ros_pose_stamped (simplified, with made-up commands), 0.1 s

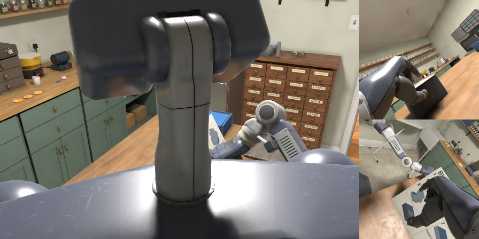R 460 -187 1121, 1 4 -100, 8 100 4, 51, tips 15 1 125, 15 92 125, 6 44 74, -10 41 66, -22 39 60. L 630 113 959, 86 9 -50, -50 -5 -87, 22, tips 15 -21 124, 15 -72 125, 6 -43 74, -10 -41 66, -21 -39 59. Base. Camera -236 42 1685, 88 -13 -45, -16 -99 -2
right_pose: {position: {x: 0.4605, y: -0.1868, z: 1.1207}, orientation: {x: 0.041, y: 0.999, z: 0.020, w: 0.002}}
right_gripper: {position: 0.0513}
right_thumb: {thumb_x: 0.0148, thumb_y: 0.0013, thumb_z: 0.1247}
right_index: {index_x: 0.0148, index_y: 0.0916, index_z: 0.1253}
right_middle: {middle_x: 0.0063, middle_y: 0.0437, middle_z: 0.0740}
right_ring: {ring_x: -0.0097, ring_y: 0.0405, ring_z: 0.0662}
right_little: {little_x: -0.0216, little_y: 0.0392, little_z: 0.0600}
left_pose: {position: {x: 0.6300, y: 0.1128, z: 0.9593}, orientation: {x: -0.643, y: 0.580, z: -0.335, w: 0.372}}
left_gripper: {position: 0.0217}
left_thumb: {thumb_x: 0.0146, thumb_y: -0.0210, thumb_z: 0.1240}
left_index: {index_x: 0.0151, index_y: -0.0720, index_z: 0.1254}
left_middle: {middle_x: 0.0062, middle_y: -0.0434, middle_z: 0.0743}
left_ring: {ring_x: -0.0101, ring_y: -0.0406, ring_z: 0.0660}
left_little: {little_x: -0.0211, little_y: -0.0393, little_z: 0.0594}
base: {forward: 0.0000, left: 0.0000, turn_left: 0.000}

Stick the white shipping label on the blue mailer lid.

right_pose: {position: {x: 0.4603, y: -0.1868, z: 1.1208}, orientation: {x: 0.041, y: 0.999, z: 0.020, w: 0.002}}
right_gripper: {position: 0.0511}
right_thumb: {thumb_x: 0.0150, thumb_y: 0.0019, thumb_z: 0.1248}
right_index: {index_x: 0.0144, index_y: 0.0915, index_z: 0.1252}
right_middle: {middle_x: 0.0063, middle_y: 0.0437, middle_z: 0.0737}
right_ring: {ring_x: -0.0097, ring_y: 0.0405, ring_z: 0.0663}
right_little: {little_x: -0.0214, little_y: 0.0392, little_z: 0.0601}
left_pose: {position: {x: 0.6299, y: 0.1128, z: 0.9594}, orientation: {x: -0.642, y: 0.580, z: -0.336, w: 0.372}}
left_gripper: {position: 0.0206}
left_thumb: {thumb_x: 0.0147, thumb_y: -0.0235, thumb_z: 0.1240}
left_index: {index_x: 0.0150, index_y: -0.0696, index_z: 0.1254}
left_middle: {middle_x: 0.0064, middle_y: -0.0434, middle_z: 0.0748}
left_little: {little_x: -0.0215, little_y: -0.0393, little_z: 0.0596}
base: {forward: 0.0000, left: -0.0002, turn_left: 0.000}
